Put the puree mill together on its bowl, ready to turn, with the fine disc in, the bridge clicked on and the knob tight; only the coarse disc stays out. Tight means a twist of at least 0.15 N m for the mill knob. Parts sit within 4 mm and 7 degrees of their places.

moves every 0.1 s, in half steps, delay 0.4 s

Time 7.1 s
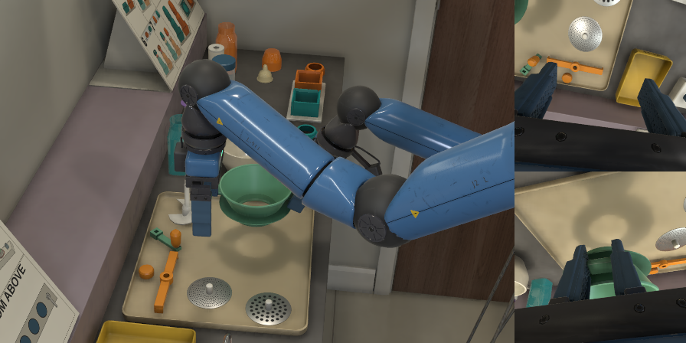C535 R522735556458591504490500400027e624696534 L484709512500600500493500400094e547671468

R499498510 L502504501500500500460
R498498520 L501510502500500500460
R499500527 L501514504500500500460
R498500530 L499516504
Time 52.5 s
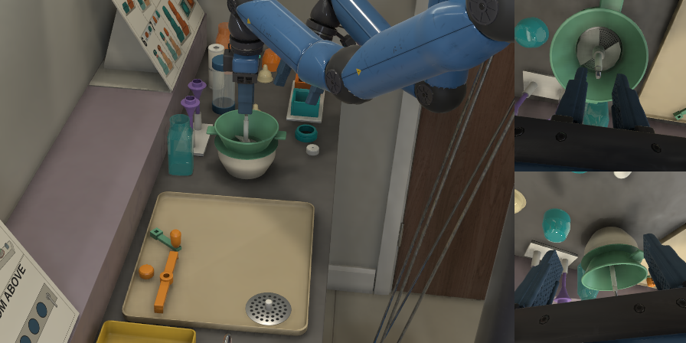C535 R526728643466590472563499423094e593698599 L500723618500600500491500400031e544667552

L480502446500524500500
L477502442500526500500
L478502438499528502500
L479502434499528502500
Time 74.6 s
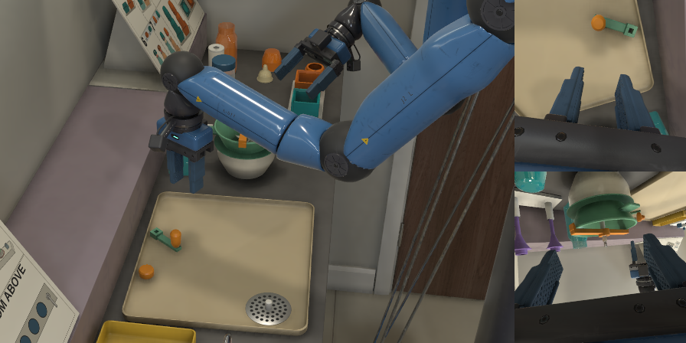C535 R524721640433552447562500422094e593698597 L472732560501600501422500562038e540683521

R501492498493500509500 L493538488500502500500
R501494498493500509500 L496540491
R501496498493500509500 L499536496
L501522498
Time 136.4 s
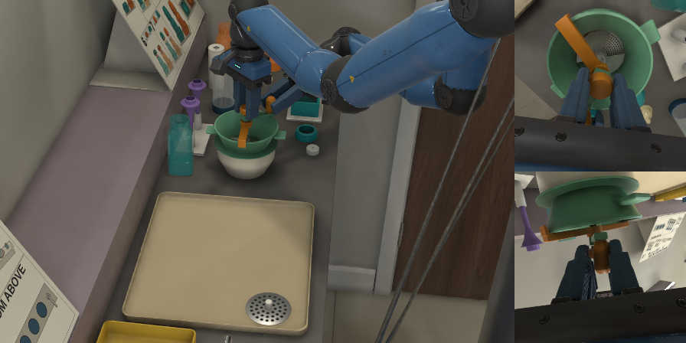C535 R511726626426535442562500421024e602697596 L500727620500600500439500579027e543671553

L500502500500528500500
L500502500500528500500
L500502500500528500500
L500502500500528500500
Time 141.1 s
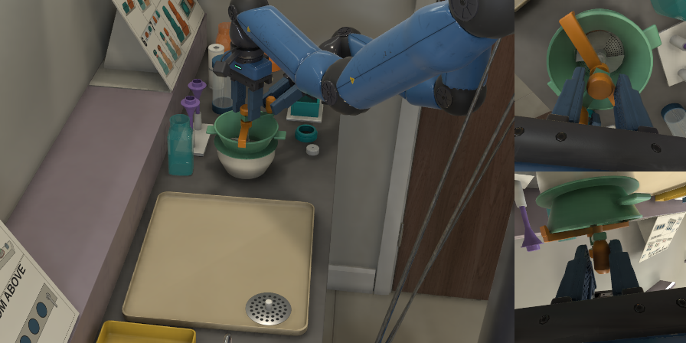C535 R511726626426535442562500421024e602697596 L500727620500600500424500565036e543672552

L500498500500398500500
L502500499498400499500
L502500501500400500500
L500500500500400500500
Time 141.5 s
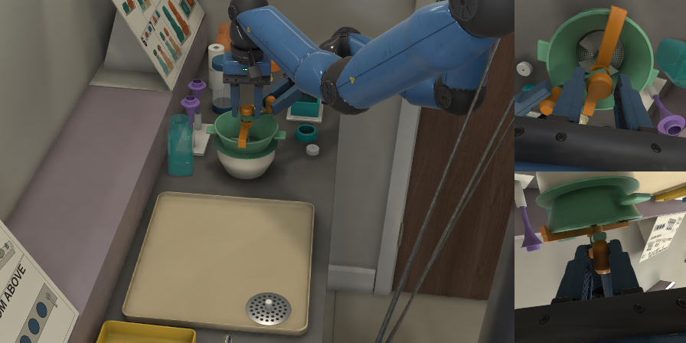C535 R511726626426535442562500421024e602697596 L500728620500600500400500494036e543671553

L500500500500422500500
L500498500500464500500
L500500500500492500500
hold
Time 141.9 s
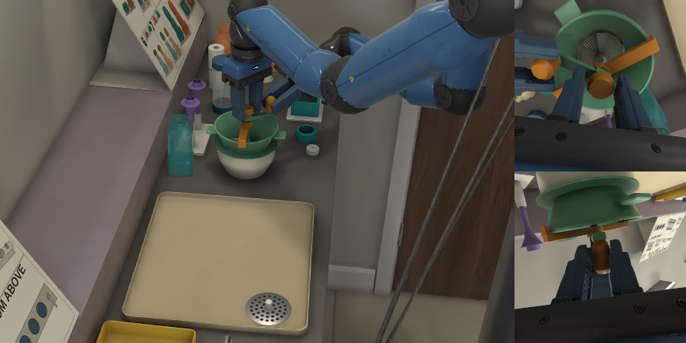C535 R511726626426535442562500421024e602697596 L500727620500600500434500425036e543671553

hold
L500498500500500500494
hold
L502500499
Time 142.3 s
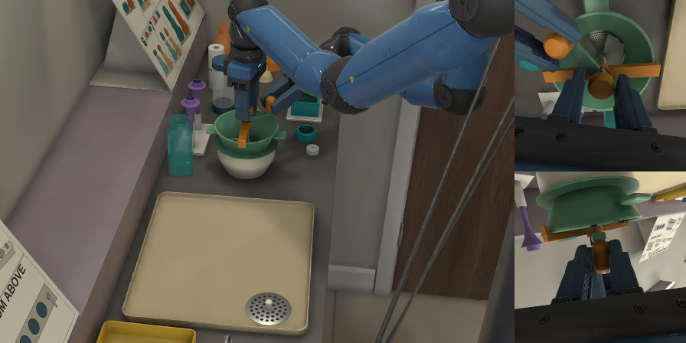C535 R511726626426535442562500421024e602697596 L500728620500600500464500407036e543671553

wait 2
L500498500500500500494
hold
L499500502500500500494
hold
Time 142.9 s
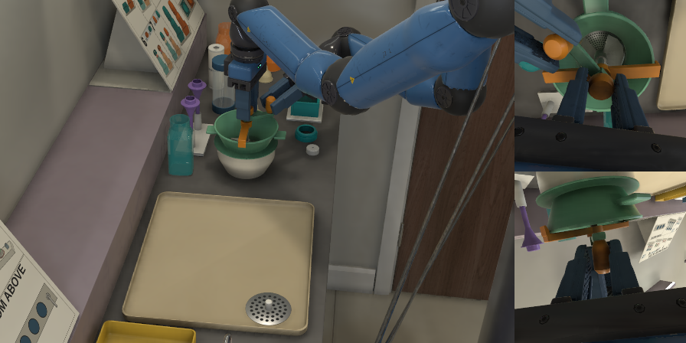C535 R511726626426535442562500421024e602697596 L500728620500600500464500407030e543672552

L500498500500500500494
hold
L500500500
hold
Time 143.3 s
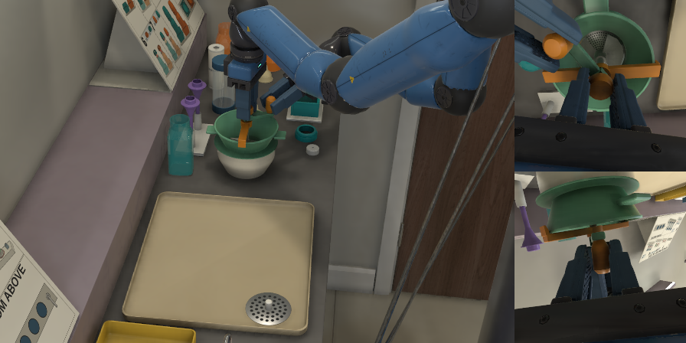C535 R511726626426535442562500421024e602697596 L500728620500600500464500407027e543671553

hold
hold
hold
hold
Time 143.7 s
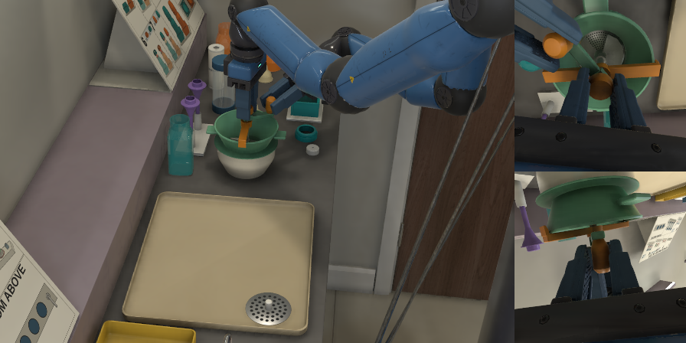C535 R511726626426535442562500421024e602697596 L500727620500600500464500407027e543671553

hold
L500500500500508500500
L500502500500520500500
L500502500500526500500
L500502500500528500500
L500504500500528500500
L500502500500528500500
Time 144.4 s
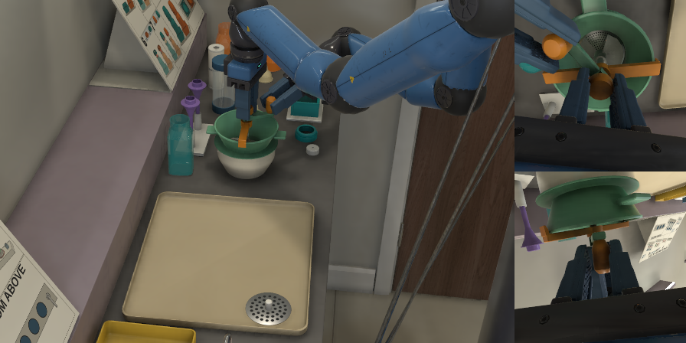C535 R511726626426535442562500421024e602697596 L500728620500600500460500408027e543671553

L500502500500528500500
L500502500500528500500
L502502501500528500500
L502502501500528500500
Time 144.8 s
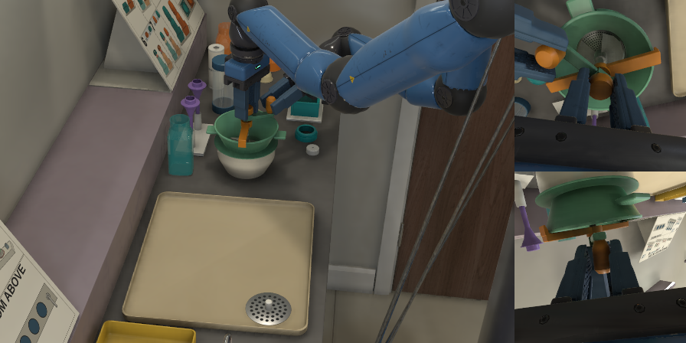C535 R511726626426535442562500421024e602697596 L500728620500600500441500419027e543671553

L500502500500528500500
L500502500500528500500
L500502500500528500500
L500502500500528500500
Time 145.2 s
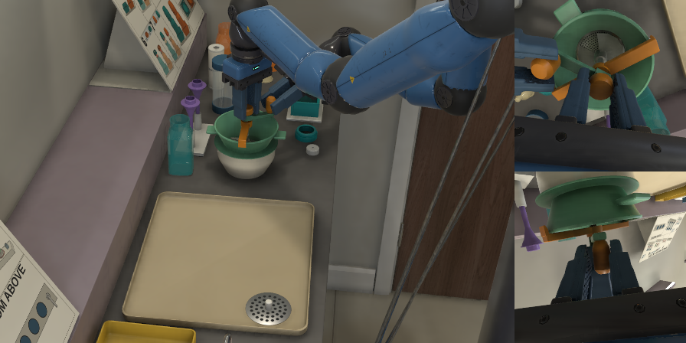C535 R511726626426535442562500421024e602697596 L500728620500600500425500434027e543671553

L500502500500528500500
L500502500500528500500
L502502501500528500500
L502502501500528500500
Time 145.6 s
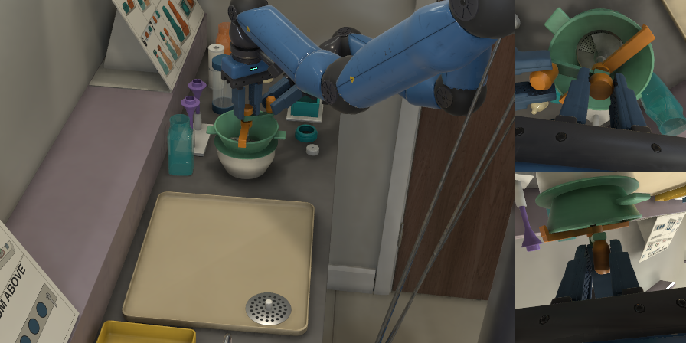C535 R511726626426535442562500421024e602697596 L500728620500600500413500451027e543671553

L500502500500528500500
L500502500500528500500
L500502500500528500500
L500502500500530500500
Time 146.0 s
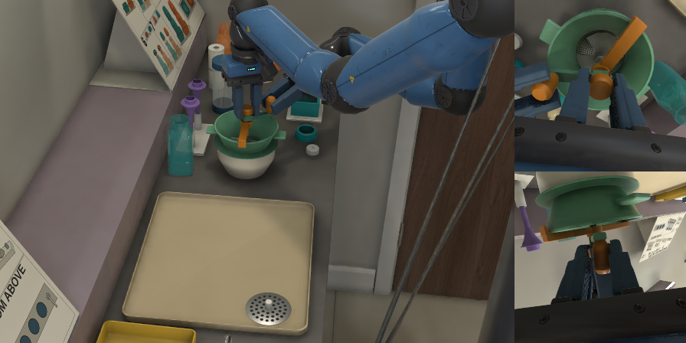C535 R511726626426535442562500421024e602697596 L500728620500600500404500471027e543671553

L500502500500530500500
L500502500500528500500
L500502500500528500500
L500502500500528500500
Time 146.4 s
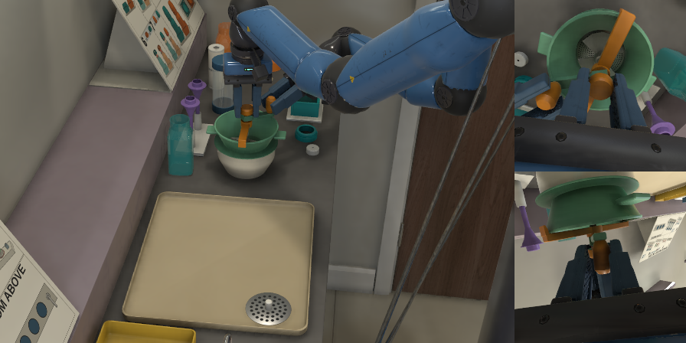C535 R511726626426535442562500421024e602697596 L500728620500600500400500493027e543671553

L500502500500528500500
L500502500500528500500
L500502500502528501500
L500502500502528501500
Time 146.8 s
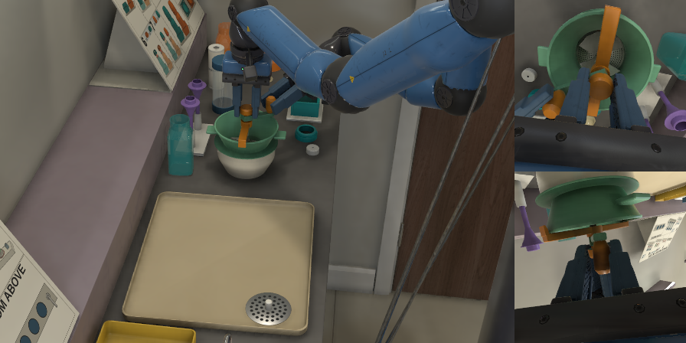C535 R511726626426535442562500421024e602697596 L500728620500600500401500515027e543671553

L500502500500528500500
L500502500500528500500
L500502500500528500500
L500502500500528500500
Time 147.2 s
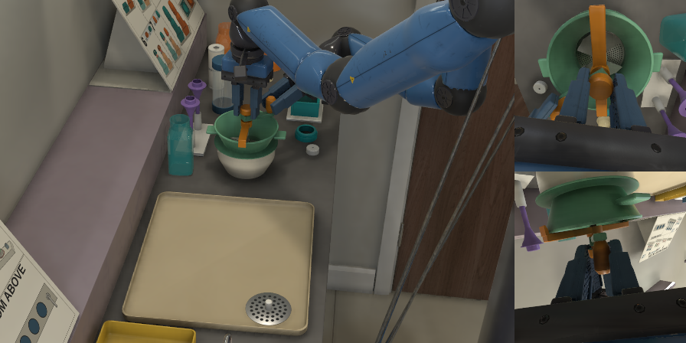C535 R511726626426535442562500421024e602697596 L500728620500600500407500536027e543671553

L500502500500528500500
L500502500500528500500
L500502500500528500500
L500502500500528500500
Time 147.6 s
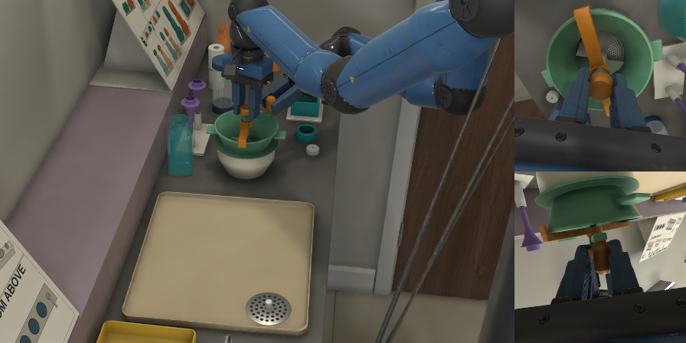C535 R511726626426535442562500421024e602697596 L500728620500600500417500555027e543671553

L500502500500528500500
L500502500500528500500
L500502500500528500500
L500502500500528500500
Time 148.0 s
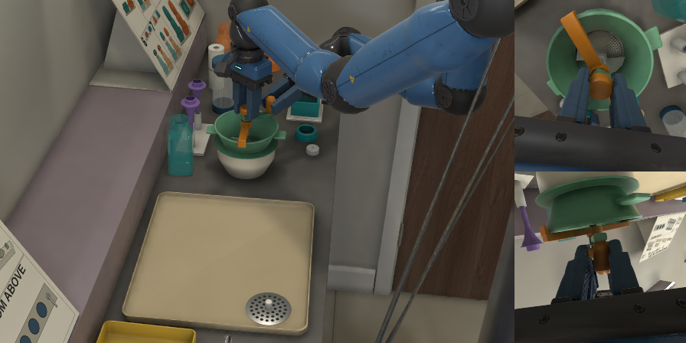C535 R511726626426535442562500421024e602697596 L500728620500600500431500572027e543671553

L500502500500528500500
L500502500500528500500
L500502500500528500500
L500502500500528500500
